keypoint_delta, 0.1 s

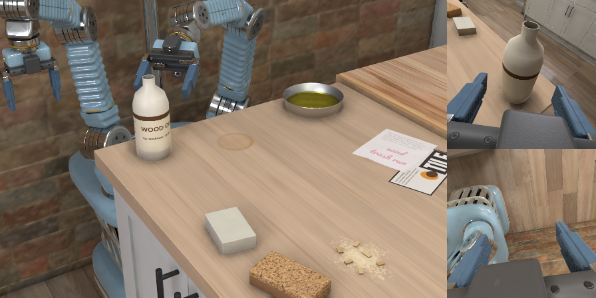R -444 655 1405, 0 100 0, -86 0 -51, 94. L -138 584 1293, -23 37 -90, -97 0 25, 94. Camera 1613, -1 49 87, 100 2 0

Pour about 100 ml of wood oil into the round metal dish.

R500500500500500499500500499 L509487535501501500500501500
